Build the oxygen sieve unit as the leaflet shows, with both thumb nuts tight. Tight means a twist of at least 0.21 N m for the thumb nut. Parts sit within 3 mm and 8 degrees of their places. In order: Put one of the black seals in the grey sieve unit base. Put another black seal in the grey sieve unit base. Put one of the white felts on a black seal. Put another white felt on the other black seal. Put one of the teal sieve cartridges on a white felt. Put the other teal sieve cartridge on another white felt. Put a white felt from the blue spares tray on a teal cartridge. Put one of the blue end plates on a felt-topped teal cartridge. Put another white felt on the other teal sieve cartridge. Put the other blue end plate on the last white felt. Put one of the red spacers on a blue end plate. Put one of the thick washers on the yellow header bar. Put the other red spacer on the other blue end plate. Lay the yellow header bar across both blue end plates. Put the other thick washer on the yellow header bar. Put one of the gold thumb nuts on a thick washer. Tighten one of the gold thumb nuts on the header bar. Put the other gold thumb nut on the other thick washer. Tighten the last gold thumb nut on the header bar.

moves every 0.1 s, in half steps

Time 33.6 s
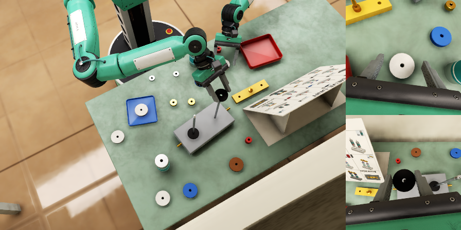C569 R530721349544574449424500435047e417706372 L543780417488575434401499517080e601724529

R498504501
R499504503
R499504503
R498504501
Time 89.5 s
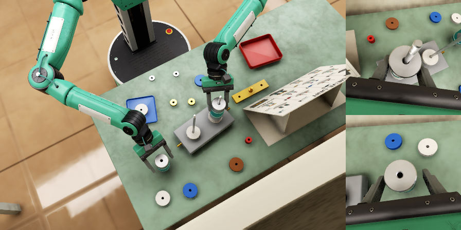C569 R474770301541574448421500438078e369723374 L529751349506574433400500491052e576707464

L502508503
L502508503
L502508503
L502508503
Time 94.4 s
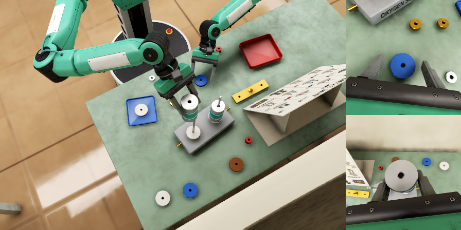C569 R502698330543574448424500435052e391691370 L516780398484574435403501525078e593725495

R530506526
R516514516
R506516508
R499512503
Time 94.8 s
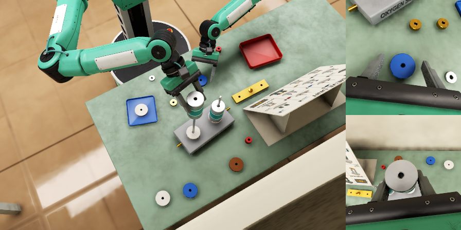C569 R506701333543574448424500436052e394691370 L516780398484574435403501525078e593725495

R498508501
R498508501
R498506501
R499506503
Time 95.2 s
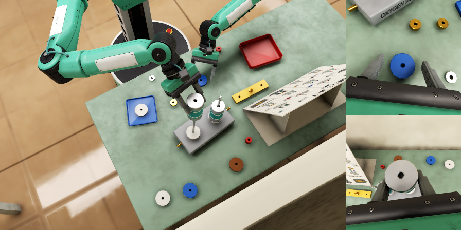C569 R506704332543574448424500435052e394693370 L516780398484574435403501525078e593725495

hold
hold
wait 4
L498498501
L497498499
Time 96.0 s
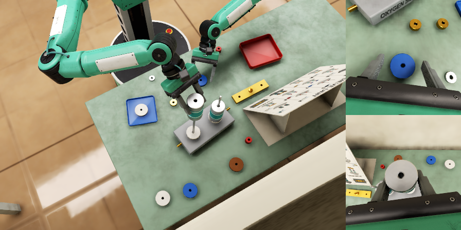C569 R506704333543574449424500435052e394693370 L516780398484574435403501525078e593725495

hold
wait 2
R498500501
R497504499
R497506499501500502500
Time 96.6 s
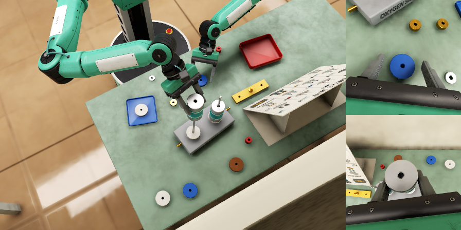C569 R506705332543574449424500435052e394693370 L516780397484574435403501525078e593725495

R498504501
hold
R499498503
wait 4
R499500503
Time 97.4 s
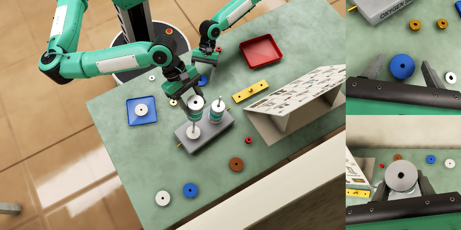C569 R506706332543575449424500435052e394694370 L516780397484574435403501525078e593725495

R499502503
R499504503
R498502501
R497502502
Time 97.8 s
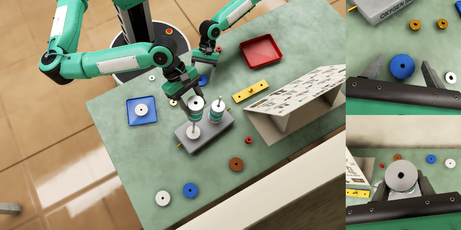C569 R506707332543575449424500435052e394694370 L516780397484574435403501525078e593725495

R498502504
R499504503
R499504503
R499504503
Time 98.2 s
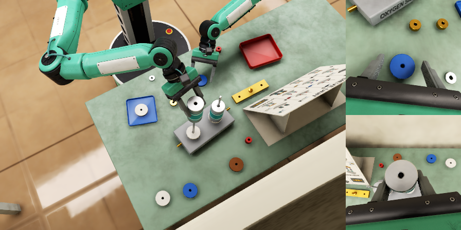C569 R506709332543575449424500435052e394695370 L516780397484574435403501525078e593725495

R498502501
R498502501
R499504503
R499504503
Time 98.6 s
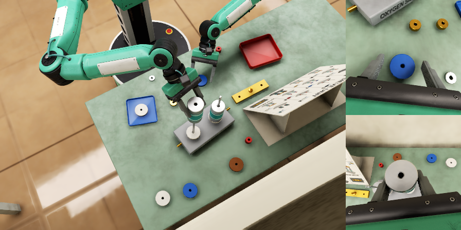C569 R506710332543575449424500435052e394695370 L516780397484574435403501525078e593725495

R497504502
R497502502
hold
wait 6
R499500503
